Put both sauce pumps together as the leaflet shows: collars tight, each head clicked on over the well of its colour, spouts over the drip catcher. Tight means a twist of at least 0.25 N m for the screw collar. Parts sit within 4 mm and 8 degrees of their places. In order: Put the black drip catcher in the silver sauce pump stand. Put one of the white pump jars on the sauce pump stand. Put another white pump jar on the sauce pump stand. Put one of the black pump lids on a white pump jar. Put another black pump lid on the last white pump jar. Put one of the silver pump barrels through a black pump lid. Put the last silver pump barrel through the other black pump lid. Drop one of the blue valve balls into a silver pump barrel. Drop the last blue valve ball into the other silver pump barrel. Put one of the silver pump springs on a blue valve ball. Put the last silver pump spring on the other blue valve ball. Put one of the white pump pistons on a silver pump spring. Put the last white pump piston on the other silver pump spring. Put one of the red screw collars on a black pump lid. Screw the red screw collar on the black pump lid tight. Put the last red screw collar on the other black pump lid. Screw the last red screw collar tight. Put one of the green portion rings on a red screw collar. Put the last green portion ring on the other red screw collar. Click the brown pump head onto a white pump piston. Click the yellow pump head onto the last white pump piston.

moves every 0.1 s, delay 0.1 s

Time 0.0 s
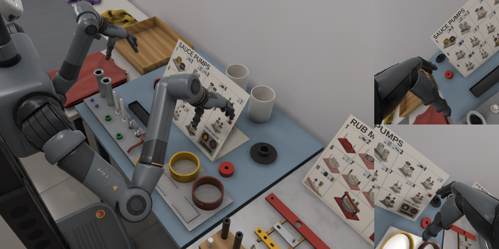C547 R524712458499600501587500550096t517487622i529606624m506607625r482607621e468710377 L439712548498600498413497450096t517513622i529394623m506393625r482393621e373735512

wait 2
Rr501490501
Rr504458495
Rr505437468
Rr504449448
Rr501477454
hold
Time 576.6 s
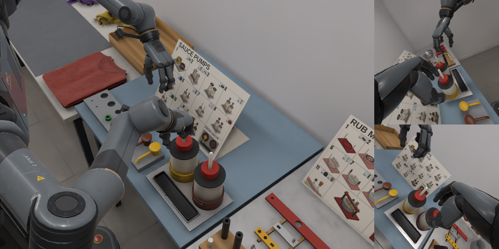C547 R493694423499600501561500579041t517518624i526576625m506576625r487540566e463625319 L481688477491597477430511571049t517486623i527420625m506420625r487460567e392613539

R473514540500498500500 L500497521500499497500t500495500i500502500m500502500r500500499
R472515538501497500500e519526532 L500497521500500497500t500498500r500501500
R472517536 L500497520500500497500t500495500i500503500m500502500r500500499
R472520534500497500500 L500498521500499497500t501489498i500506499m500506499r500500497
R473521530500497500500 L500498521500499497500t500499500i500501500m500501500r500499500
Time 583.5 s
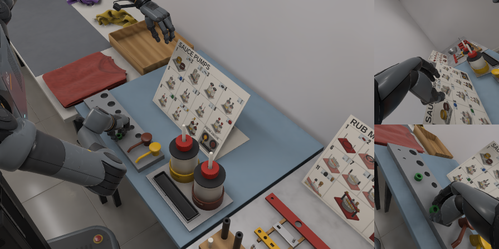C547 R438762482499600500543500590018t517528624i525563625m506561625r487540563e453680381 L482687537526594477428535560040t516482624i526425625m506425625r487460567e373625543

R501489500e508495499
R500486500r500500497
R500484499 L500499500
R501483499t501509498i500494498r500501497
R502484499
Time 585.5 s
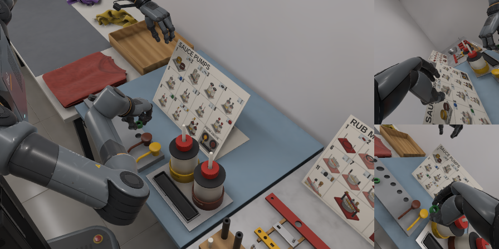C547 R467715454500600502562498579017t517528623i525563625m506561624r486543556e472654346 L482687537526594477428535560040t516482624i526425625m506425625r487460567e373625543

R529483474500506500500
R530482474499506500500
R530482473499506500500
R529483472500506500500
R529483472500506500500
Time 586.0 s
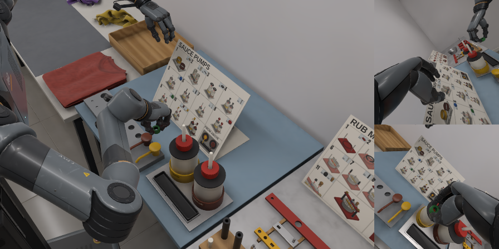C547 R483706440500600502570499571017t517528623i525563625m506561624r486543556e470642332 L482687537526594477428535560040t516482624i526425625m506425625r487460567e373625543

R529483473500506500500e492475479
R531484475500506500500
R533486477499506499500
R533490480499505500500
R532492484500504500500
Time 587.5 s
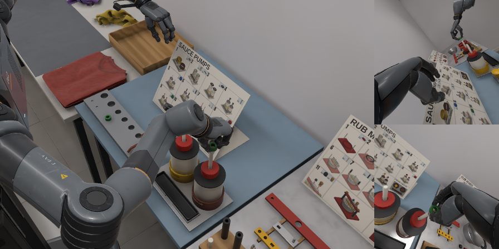C547 R523699418500600502582499557017t517528623i525563625m506561624r486543556e466629323 L482687537526594477428535560040t516482624i526425625m506425625r487460567e373625543

R499506500e501500501
R499504500
hold
hold
hold
R499501499
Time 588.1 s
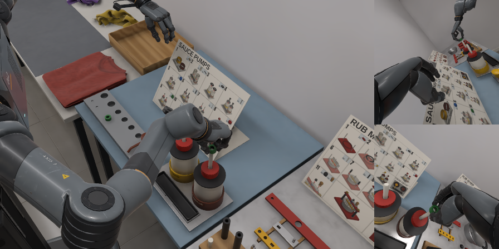C547 R523701418500600502582499557017t517528623i525563625m506561624r486543556e467630324 L482687537526594477428535560040t516482624i526425625m506425625r487460567e373625543

R499502499
R499503499
R499503499
R499503499
R500503499
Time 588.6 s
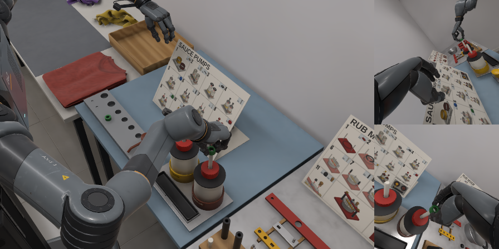C547 R522703417500600502582499557017t517528623i525563625m506561624r486543556e466631323 L482687537526594477428535560040t516482624i526425625m506425625r487460567e373625543

R500503500
R500504500
R500504500
R500504499
R499504499
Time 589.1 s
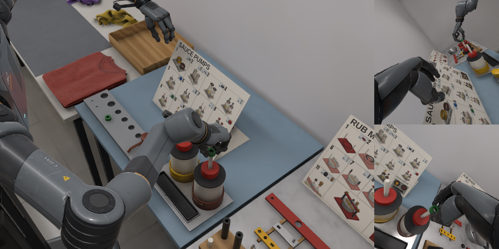C547 R522705417500600502582499557017t517528623i525563625m506561624r486543556e466632324 L482687537526594477428535560040t516482624i526425625m506425625r487460567e373625543

R499504499
R500504500t501510498
R500504500
R500504500
R500504500
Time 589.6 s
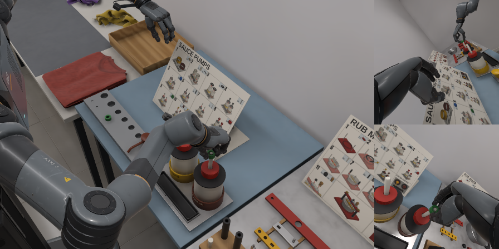C547 R522707417500600502582499557017t517528624i525563625m506561624r486543556e466633324 L482687537526594477428535560040t516482624i526425625m506425625r487460567e373625543

R500503500
R500502500
R500501500
hold
hold
R500502500
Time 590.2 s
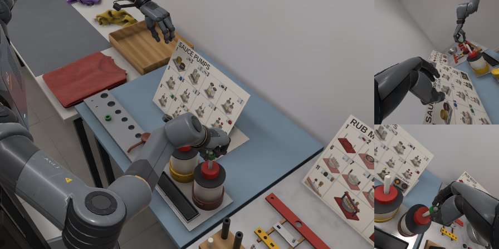C547 R522708417500600502582499557017t517528624i525563625m506561624r486543556e466634324 L482687537526594477428535560040t516482624i526425625m506425625r487460567e373625543

R500504500
R499505500
R499506501
R500508501
R500509500
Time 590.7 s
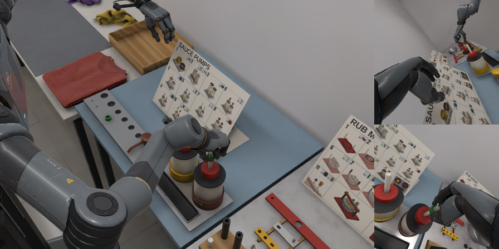C547 R522711418500600502582499557017t517528624i525563625m506561624r486543556e466636325 L482687537526594477428535560040t516482624i526425625m506425625r487460567e373625543

R500510499
R500510499
R500511500
R500511500
R500511500
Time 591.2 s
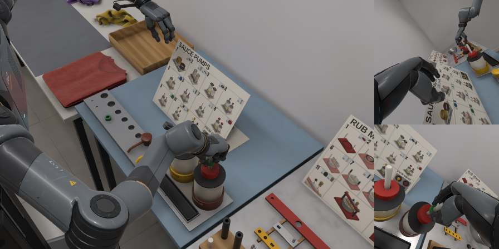C547 R522717417500600502582499557017t517528624i525563625m506561624r486543556e466639326 L482687537526594477428535560040t516482624i526425625m506425625r487460567e373625543

R499511501
R499509501
R500507500
R500505499
R500504500
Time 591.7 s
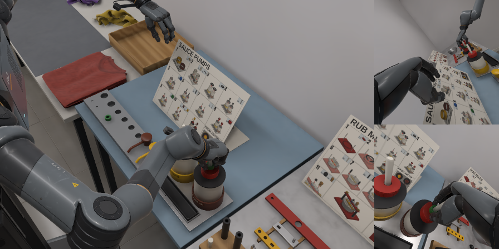C547 R522722418500600502582499557017t517528624i525563625m506561624r486543556e466642327 L482687537526594477428535560040t516482624i526425625m506425625r487460567e373625543

R500503500
R499502500
R499502499
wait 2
Rt500505499i500496499m500499500
Rt499500500i500499500m500499500
Rt500499500i500501500m500501500 L500500500
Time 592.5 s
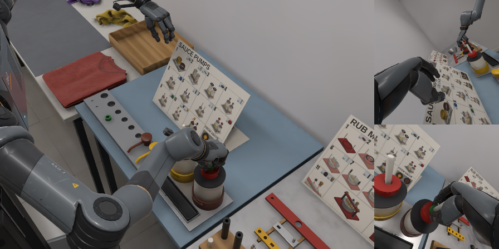C547 R522722418500600502582499557018t517528624i525563625m506561625r486543556e466643327 L482687537526594477428535560040t516482624i526425625m506425625r487460567e373625543

Rt500498500i500502500m500502500
Rt500498500i500502500m500503500
Rt500497500i500503500m500503500
Rt500490500i501509500m500510500r500499504
Rt500484500i501512500m500514500r500498506
Rt500482500r500498508
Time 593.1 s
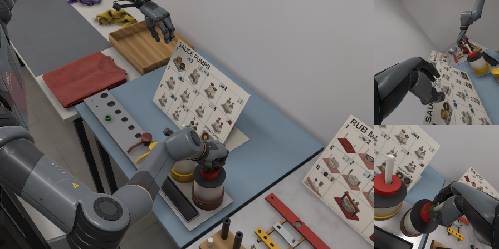C547 R522722418500600502582499557030t517523623i526571625m506569625r487542558e466643327 L482687537526594477428535560040t516482624i526425625m506425625r487460567e373625543

Rt500491500
Rt500501500m500504500r500500504
Rt500505500
hold
Rr500500501
